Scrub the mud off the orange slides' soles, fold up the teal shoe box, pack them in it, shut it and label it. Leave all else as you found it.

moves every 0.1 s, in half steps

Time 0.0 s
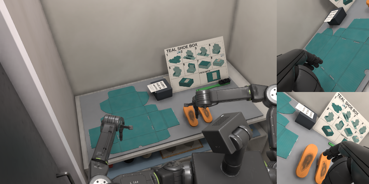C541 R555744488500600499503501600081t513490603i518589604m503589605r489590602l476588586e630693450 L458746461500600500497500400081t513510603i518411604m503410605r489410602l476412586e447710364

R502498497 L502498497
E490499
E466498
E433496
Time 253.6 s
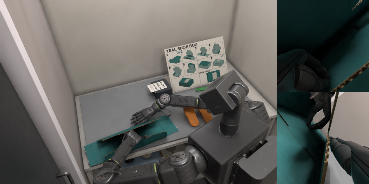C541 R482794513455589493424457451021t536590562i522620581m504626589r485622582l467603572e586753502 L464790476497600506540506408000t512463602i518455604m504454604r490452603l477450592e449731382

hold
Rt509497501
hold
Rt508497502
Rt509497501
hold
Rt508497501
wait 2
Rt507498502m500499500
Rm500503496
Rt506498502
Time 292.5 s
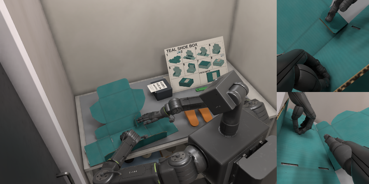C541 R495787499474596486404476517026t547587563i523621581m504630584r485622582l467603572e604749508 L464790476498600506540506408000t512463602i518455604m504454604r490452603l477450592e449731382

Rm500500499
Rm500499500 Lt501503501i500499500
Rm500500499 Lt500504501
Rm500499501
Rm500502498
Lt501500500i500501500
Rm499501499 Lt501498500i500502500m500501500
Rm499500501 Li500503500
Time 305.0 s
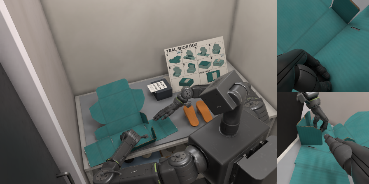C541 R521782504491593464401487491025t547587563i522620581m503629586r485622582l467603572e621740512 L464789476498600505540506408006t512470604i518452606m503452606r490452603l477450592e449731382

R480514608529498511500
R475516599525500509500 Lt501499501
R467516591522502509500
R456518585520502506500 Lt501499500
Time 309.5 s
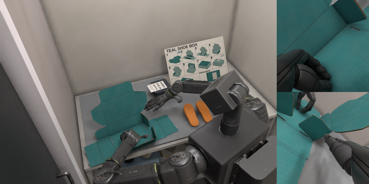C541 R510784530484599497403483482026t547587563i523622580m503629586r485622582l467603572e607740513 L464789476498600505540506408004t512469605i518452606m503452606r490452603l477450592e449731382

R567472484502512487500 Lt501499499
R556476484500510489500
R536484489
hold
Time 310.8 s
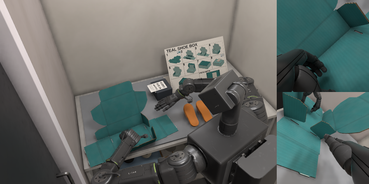C541 R527779522493600499401493492026t547587563i523622580m503629586r485622582l467603572e625734514 L463784474496600509539510409043t514490604i518435605m503435605r489437603l477435592e449729379

R591482424500518489500e583470483 L502428473511500506500t499503500
R591486424499518490500 L503438470513500505500t499497500
R584490428499516490500 L503446468513500505500
R575496434498514491500 L504456461514500506500
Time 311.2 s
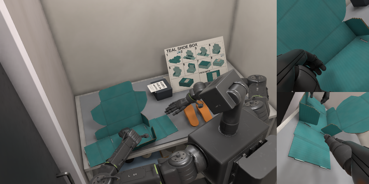C541 R541776510498600500400498502026t547587563i523622580m503629586r485622582l467603572e639729511 L464773469493598516539517410044t512489604i518432605m503433605r489432603l477431592e448723372

R565500440498512491500 L507462455517500506500
R559504446498510491500 L511468449517500506500
R552506450499508493500 L512474448517500506500
R546508452499508493500 L512486448514500506500
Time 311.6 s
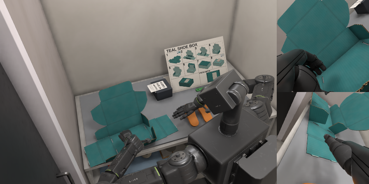C541 R551777501502600500400502508026t547587563i523622580m503629586r485622582l467603572e647727507 L465768462489596525538528412044t512489604i518432605m503433605r489432603l477431592e450720362

R540510455499508496500 L515502451514500506500
R535512462499508496500 L516516455514500506500
R530512467499506496500 L517526462513500505500
R522512471499504496500 L514532474510500505500
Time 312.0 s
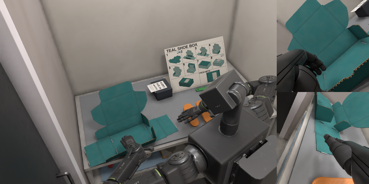C541 R556779495504600499401504512026t547587563i523622580m503629586r485622582l467603572e651727505 L467771455486593533537536414044t512489604i518432605m503433605r489432603l477431592e452719354

R515512475 L506534486
R509514481500502497500 L501536499
R508514482500502497500 L498536507
R508514485500502497500 L497534511
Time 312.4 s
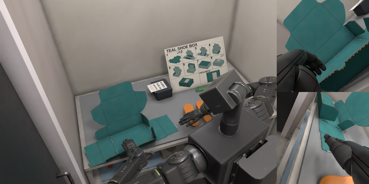C541 R558781491506600499401506514026t547587563i523622580m503629586r485622582l467603572e652727504 L467777455485593534537537415044t512489604i518432605m503433605r489432603l477431592e453721354

R506510489499502499500 L495530510
R506508492499502499500 L497522508
R503504494
hold
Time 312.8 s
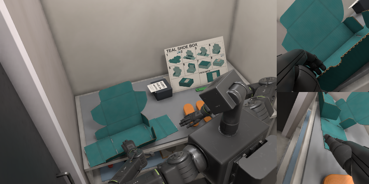C541 R559782490507600498401507515026t547587563i523622580m503629586r485622582l467603572e652728504 L466780456485593534537537415044t512489604i518432605m503433605r489432603l477431592e452723356

L501500499
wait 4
L499498499
hold
hold
hold
Lt500497500i500503500m500503500r500503500l500502500
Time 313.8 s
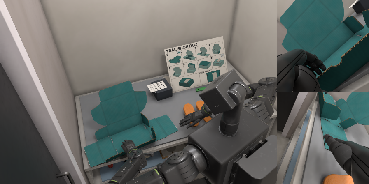C541 R559782490507600498401507515026t547587563i523622580m503629586r485622582l467603572e652728504 L466780456485593534537537415044t512489604i518432605m503433605r489432603l477431592e452723356

Lt500495500i500505500m500505500r500505500l500504500
Lt500495500i500505500m500505500r500505499
Lt500495500i500505500m500505500r500506499l500504500
Lt500496500i500505500m500505500r500505500l500504500
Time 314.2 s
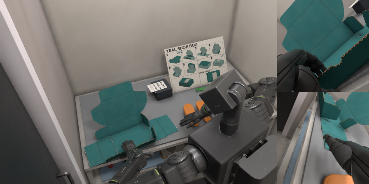C541 R559782490507600498401507515026t547587563i523622580m503629586r485622582l467603572e652728504 L466780456485593534537537415033t513484604i518438605m503438605r490438602l477435592e452723356

Lt500496500i500505500m500505500r500505500l500504500
Lt500496500i500505500m500505500r500505500l500504500
Lt500496500i500505500m500505500r500505500l500504500
Lt500496500i500505500m500505500r500505500l500505500
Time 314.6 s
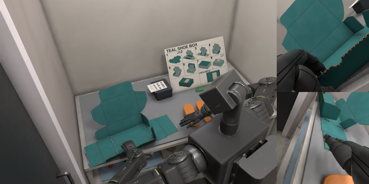C541 R559782490507600498401507515026t547587563i523622580m503629586r485622582l467603572e652728504 L466780456485593534537537415022t513479605i518444605m503445605r490445602l477440592e452723356

Lt500495500i500505500m500505500r500505500l500505500
Lt500495500i500505500m500505500r500505500l500505500
Lt500495500i500505500m500506500r500505500l500506500
Lt500495500i500505500m500506500r500505500l500506500
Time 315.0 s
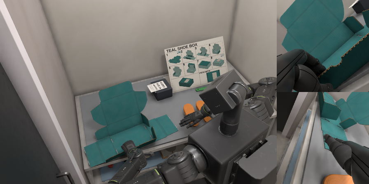C541 R559782490507600498401507515026t547587563i523622580m503629586r485622582l467603572e652728504 L466780456485593534537537415010t513474605i518450606m503451606r489451602l477447592e452723356

Lt500495500i500506500m500506500r500505500l500506500
Lt500495500i500506500m500501500r500505500l500506500
Lt500495500r500504500l500506500
Lt500497500m500501499r500503500
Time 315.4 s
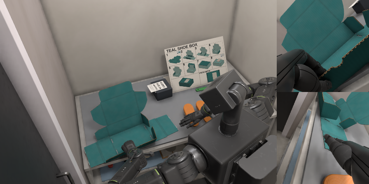C541 R559782490507600498401507515026t547587563i523622580m503629586r485622582l467603572e652728504 L466780456485593534537537415001t513469605i518456606m503454606r489456603l477454592e452723356

Lt501486495i499509497m501506498r500503499l500506499
Lt503474487i498515493m501509496r501505498
Lt505465478i498520489m501511494r501506497
Lt505466479i497518490m500509495l501502499
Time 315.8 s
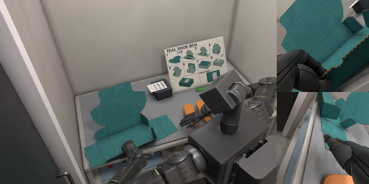C541 R559782490507600498401507515026t547587563i523622580m503629586r485622582l467603572e652728504 L466780456485593534537537415000t513468605i519458605m505458605r489458602l476459592e452723356

Lt504465479i496519490m500510495
Li497521489l501501500
hold
hold
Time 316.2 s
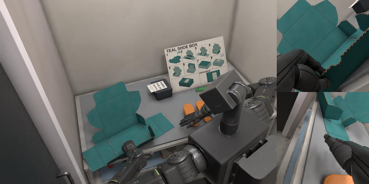C541 R559782490507600498401507515026t547587563i523622580m503629586r485622582l467603572e652728504 L466780456485593534537537415000t513467604i518457606m501458605r489459601l477460592e452723356

L501494499499500499500
L500488500496500496500
L498480504493498495500
L495474507490498495500
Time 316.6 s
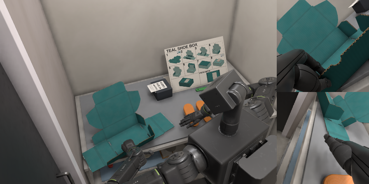C541 R559782490507600498401507515026t547587563i523622580m503629586r485622582l467603572e652728504 L466778457487594531538534414000t513467604i518457606m501458605r489459601l477460592e452723356

L497472508489498497500
L495470510487500495500
L497470511486500494500
L495468513485500492500
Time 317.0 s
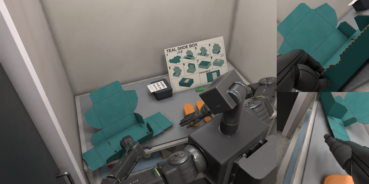C541 R559782490507600498401507515026t547587563i523622580m503629586r485622582l467603572e652728504 L465774458489596524539526412000t513467604i518457606m502458605r489459601l478460592e451721358

L494468514485498492500
L494466514483500494500
L497472511483500494500
L498476510486500494500
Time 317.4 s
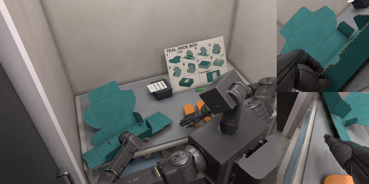C541 R559782490507600498401507515026t547587563i523622580m503629586r485622582l467603572e652728504 L464769460493599515540516410000t514466604i518456606m502458605r489460601l478460592e450720362

hold
Lt503467480i497523488m503510494r501502499l500501500
hold
L501498499
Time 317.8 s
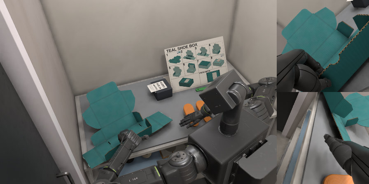C541 R559782490507600498401507515026t547587563i523622580m503629586r485622582l467603572e652728504 L464768461495599513541514410000t514466604i518456606m502458605r490459601l477461592e449719363

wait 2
L501498499500504500500
L500498500500506500500
L500498500500510500500
L500498500500512500500
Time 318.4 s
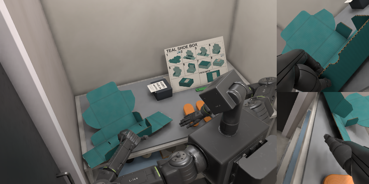C541 R559782490507600498401507515026t547587563i523622580m503629586r485622582l467603572e652728504 L464768461495599513537513408000t514466604i518456606m502459605r490460601l477461592e449719363

L500498500501514501500
L500498500501516501500t502467480i497524487r500501500
L500498500500516500500
L500496500500516500500
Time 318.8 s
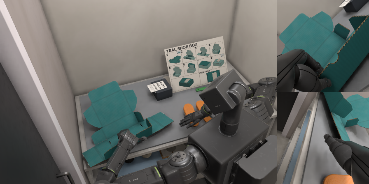C541 R559782490507600498401507515026t547587563i523622580m503629586r485622582l467603572e652728504 L464767461496599513529514405000t514466604i518456606m502459605r490460602l477461592e449718362

L501498501500514500500
L500498500500510500500
L500498500500506500500
hold
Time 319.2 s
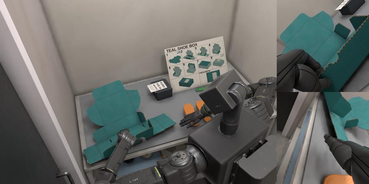C541 R559782490507600498401507515026t547587563i523622580m503629586r485622582l467603572e652728504 L464767462497599513524514404000t514466604i518456606m502459605r490460602l477461592e450718361

hold
Lt501467481m502510494
hold
hold
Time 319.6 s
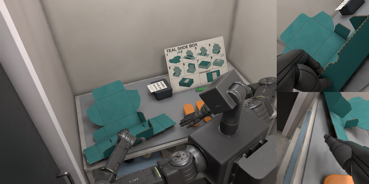C541 R559782490507600498401507515026t547587563i523622580m503629586r485622582l467603572e652728504 L463767462497599513523514404000t514466604i518456606m505459605r490460602l477461592e450718361

R499506499 Lm499508496
R496512498
R492522500501500501500
R487526501 Lm503511494
